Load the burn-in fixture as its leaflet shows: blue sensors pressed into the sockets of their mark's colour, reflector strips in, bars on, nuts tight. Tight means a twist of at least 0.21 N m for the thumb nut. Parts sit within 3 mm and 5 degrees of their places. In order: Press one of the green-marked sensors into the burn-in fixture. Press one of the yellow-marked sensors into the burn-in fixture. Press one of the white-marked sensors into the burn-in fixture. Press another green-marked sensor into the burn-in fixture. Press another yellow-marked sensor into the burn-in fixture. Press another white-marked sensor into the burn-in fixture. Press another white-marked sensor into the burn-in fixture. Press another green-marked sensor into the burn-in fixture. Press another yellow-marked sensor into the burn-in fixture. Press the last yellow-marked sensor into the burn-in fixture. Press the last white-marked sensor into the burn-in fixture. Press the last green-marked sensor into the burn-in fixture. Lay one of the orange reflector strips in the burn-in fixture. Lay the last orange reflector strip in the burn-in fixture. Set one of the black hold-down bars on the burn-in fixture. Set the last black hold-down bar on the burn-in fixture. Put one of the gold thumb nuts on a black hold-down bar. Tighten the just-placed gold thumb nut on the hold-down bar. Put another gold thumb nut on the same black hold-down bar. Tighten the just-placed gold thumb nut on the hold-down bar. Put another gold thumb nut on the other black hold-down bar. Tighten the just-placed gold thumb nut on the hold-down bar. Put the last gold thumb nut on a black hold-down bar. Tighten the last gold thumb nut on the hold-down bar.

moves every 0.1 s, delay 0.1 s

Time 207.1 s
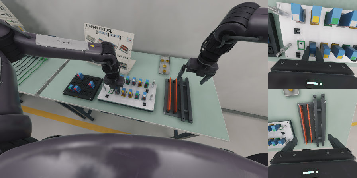C556 R575601332499600500597501477110e612512270 L472633336500600500597500478019e412530307

L499498500
hold
hold
hold
hold
hold
L499499499500500500500
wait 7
L499499499500500500514
L499499499500500500512
hold
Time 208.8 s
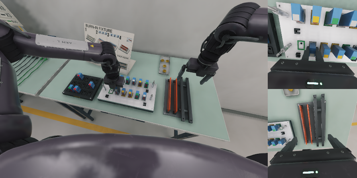C556 R575601331499600500597501477110e612512269 L472633336500600499597499478019e411531307

hold
hold
hold
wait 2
L500495499
L499490500501500500500
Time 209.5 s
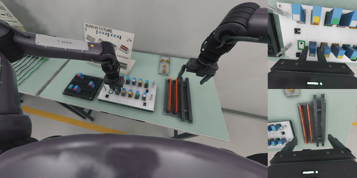C556 R575601331499600500597501477110e612512269 L472633336500600499597500478031e411530307

L499484500
L499479499
L497473499
L492469500
L480471499e485486486
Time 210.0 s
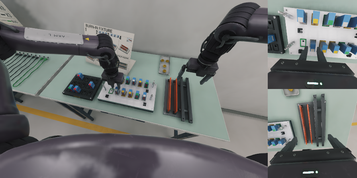C556 R575601331499600500597501477110e612512269 L471623336500600500597500478031e409526305

L467476500e478489481
L457486502e474496480
L453496503
L453499505
L454499504
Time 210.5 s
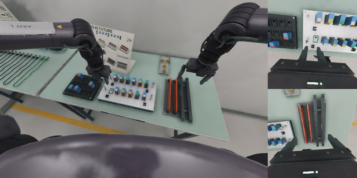C556 R575602331499600500597501477110e613512270 L450613338501600500597499478031e393524292

L454499503
L455500502e483505481
L455500502e485504482
L454500503e486506483
L453500503e488507484
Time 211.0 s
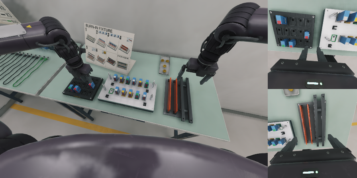C556 R575601331499600500597501477110e613512269 L428613340501600500597499477031e384526282

L453500502e490507486
L455501503e492507488
L457505503e494506492
L463511502
L472517501
